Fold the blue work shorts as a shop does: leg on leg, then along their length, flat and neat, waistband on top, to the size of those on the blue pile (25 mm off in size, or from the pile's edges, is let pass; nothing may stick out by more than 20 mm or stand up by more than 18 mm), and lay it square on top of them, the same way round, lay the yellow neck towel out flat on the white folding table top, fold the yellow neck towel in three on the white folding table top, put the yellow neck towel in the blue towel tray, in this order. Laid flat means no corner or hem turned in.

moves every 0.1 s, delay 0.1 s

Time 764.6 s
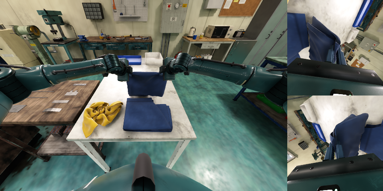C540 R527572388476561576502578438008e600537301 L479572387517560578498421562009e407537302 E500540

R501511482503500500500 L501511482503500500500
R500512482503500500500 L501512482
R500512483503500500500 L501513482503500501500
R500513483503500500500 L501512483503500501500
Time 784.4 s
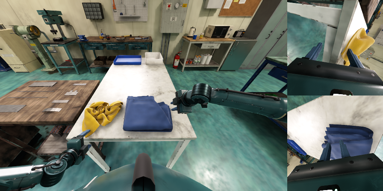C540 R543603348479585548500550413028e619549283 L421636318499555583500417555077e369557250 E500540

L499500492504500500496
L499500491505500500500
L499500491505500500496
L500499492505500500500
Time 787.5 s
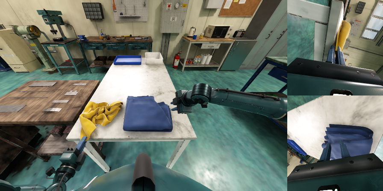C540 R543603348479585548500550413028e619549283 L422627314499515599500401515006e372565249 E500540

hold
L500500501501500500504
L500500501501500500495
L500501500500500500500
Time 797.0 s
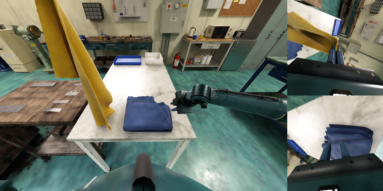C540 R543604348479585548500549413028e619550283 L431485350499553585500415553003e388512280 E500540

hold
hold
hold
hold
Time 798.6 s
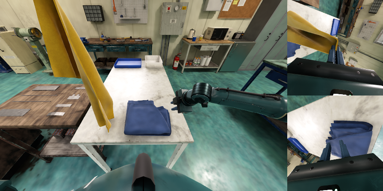C540 R543602348479585548500549413028e619551283 L431483350499553585500415553003e389512280 E500540

R500479500e500479500 L500480500e500479500
R500479500e500479500 L500480500e500479500
R500480500e500479500 L500479500e499479500
R500479500e500478500 L500479500e499478500
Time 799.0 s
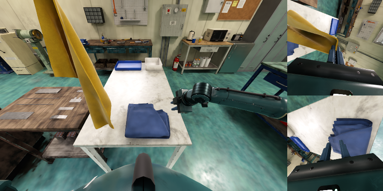C540 R543602348479585548500550413028e619550283 L431483350499553585500415553003e389512280 E500540

R500482500e500479500 L500482500e498480499
R500488500e500484500 L500488500e498485499
L500495500
hold
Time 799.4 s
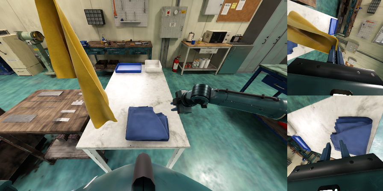C540 R543604348479585548500550413028e619550283 L431485350499553585500415553003e388512280 E500540

R500500500
hold
hold
hold
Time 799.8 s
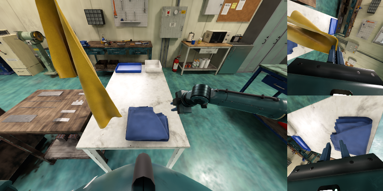C540 R543604348479585548500549413028e619550283 L431485350499553585500415553003e388512279 E500540

hold
hold
hold
hold
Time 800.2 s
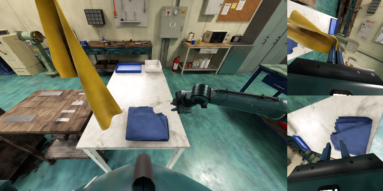C540 R543604348479585548500549413028e619550283 L431485350499553585500415553003e388512279 E500540

hold
hold
hold
hold
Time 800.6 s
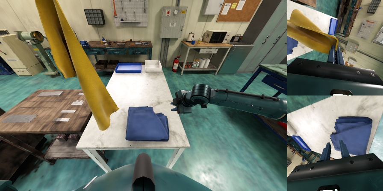C540 R543604348479585548500550413028e619550283 L431485350499553585500415553003e388512279 E500540

hold
hold
hold
hold
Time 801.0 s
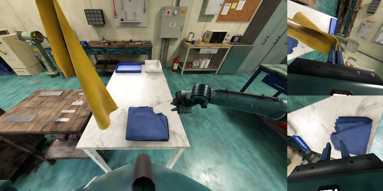C540 R543604348479585548500549413028e619550283 L431485350499553585500415553003e388512280 E500540

hold
hold
hold
hold
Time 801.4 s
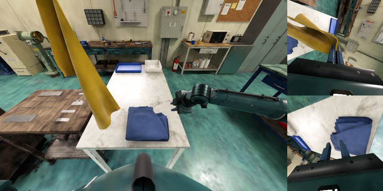C540 R543604348479585548500549413028e619550283 L431485350499553585500415553003e388512280 E500540

hold
hold
hold
hold
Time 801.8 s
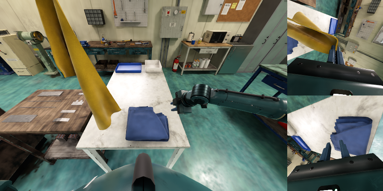C540 R543604348479585548500549413028e619550283 L431485350499553585500415553003e388512280 E500540

hold
hold
hold
hold
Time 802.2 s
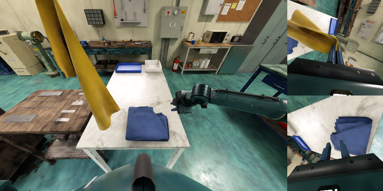C540 R543604348479585548500549413028e619550283 L431485350499553585500415553003e388512280 E500540

hold
hold
hold
hold
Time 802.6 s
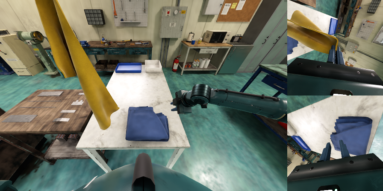C540 R543604348479585548500549413028e619550283 L431485350499553585500415553003e388512280 E500540

hold
hold
hold
hold
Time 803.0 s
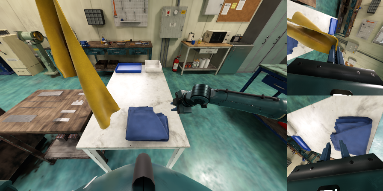C540 R543604348479585548500549413028e619550283 L431485350499553585500415553003e388512280 E500540

hold
hold
hold
hold
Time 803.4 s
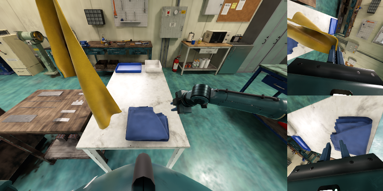C540 R543604348479585548500549413028e619550283 L431485350499553585500415553003e388512280 E500540

hold
hold
hold
hold
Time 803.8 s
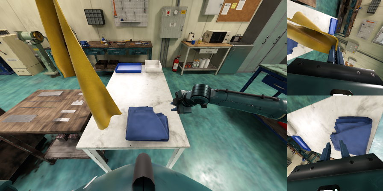C540 R543604348479585548500550413028e619550283 L431485350499553585500415553003e388512280 E500540

hold
hold
hold
hold
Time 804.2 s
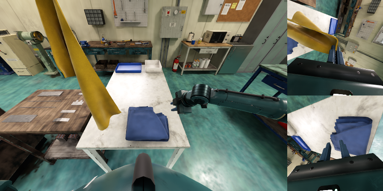C540 R543604348479585548500549413028e619550283 L431485350499553585500415553003e388512280 E500540

hold
hold
R501499500500500500505 L500496500500496495500
R502497500 L501492499500493490500
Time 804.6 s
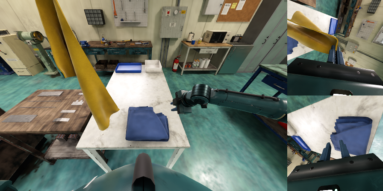C540 R543604348479585548500549413029e619550283 L431485350499553585500415553003e388512280 E500540

R503496500 L502489499499492487500
R504496499 L501488499499492487500
R504496499 L501488500499491487500
R503496499500500500504 L501488500500491487500
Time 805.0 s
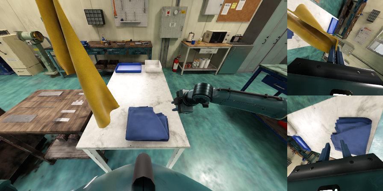C540 R544602347479585548500549413033e619549282 L432480350499554584479418553003e390509281 E500540

R503496500 L501487499500491487500
R504495500 L501487500500491487500
R504495500 L502487500500491487500
R504495499500500500505 L502488499500492487500
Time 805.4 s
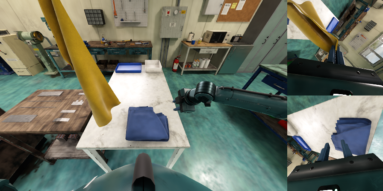C540 R545600347479585548500549413037e620548281 L432475350498555584457424549003e394506282 E500540

R503495499 L502489499500492487500
R503495499 L502491500499491487500
R504496499 L503493501499491487500
R505496499500500500504 L503494500500492487500
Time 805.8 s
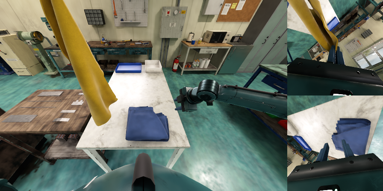C540 R547598347479585548500549413042e621547280 L433471349498556583438435543003e397503283 E500540

R504495499502499502500 L504495500500492486500
R503494499504497503500 L504495499499491486500e503493497
R504495499505496504500 L506496499499491486500
R504495499505497504500 L507496499499492486500
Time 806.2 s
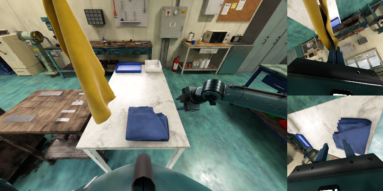C540 R548596347475583551501553415046e624547277 L434469349499557582422449535003e399501284 E500540

R504495499504497504500 L508497500499492485500e504494499
R504494499504496504504 L507497500499492485500e502492495
R504494499504497505500 L508497499499492486500
R504494498505497505504 L510497499499492486500
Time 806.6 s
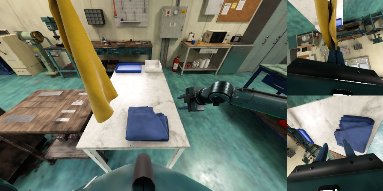C540 R550594346468578554502558418050e627547271 L438468349502558581409467525003e401498283 E500540

R504494498505497504500 L511498500499492486500
R504494498504496504500 L511498500499492485500
R503494498504496505500 L511498499499492485500
R503495498504497505503 L511498499498491485500
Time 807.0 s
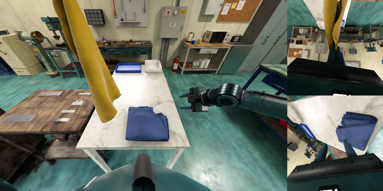C540 R552592345460572557502563422051e630546265 L442467349504559581402487515003e403497284 E500540

R503495497504497504500 L512499500498492486500
R503495497505496504500 L512498501499492486500
R502495497505496504500 L512499501499492486500
R501495498504497504500 L511499500499491485500e505497501
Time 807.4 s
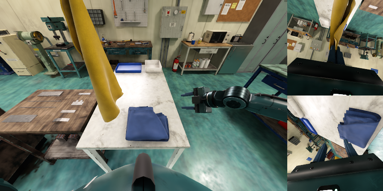C540 R553589344453565560502568427054e632546260 L447467349507559580400508503003e406496286 E500540

R501495498503497504500 L511500500498491485500
R502496498503498503505 L512500500498492485500
R502497498503498502500 L513500499497492486500e505495500
R501497498502497502500 L513499499497492486500e504492497
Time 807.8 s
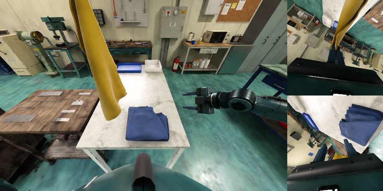C540 R554588344448560561501572430059e633545256 L452467349510560579405528490003e409495287 E500540

R501496498502497502500 L513499499497492486500
R500496498502498502500 L513500500497492486500
R500497497502498502500 L514501500497491485500
R500497497502497502500 L515501499497491485500
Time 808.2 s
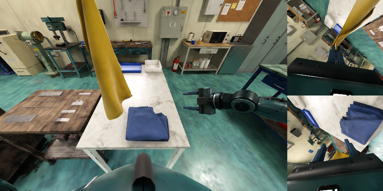C540 R554587343444557561501573432059e634545254 L457467349512561578413544479003e411493287 E500540

R500497497502497502503 L516501498497492486500
R500497497503497502500 L515500498497492486500
R501498497502498502496 L515500498497492486500
R500498498502498503497 L516500498497492486500
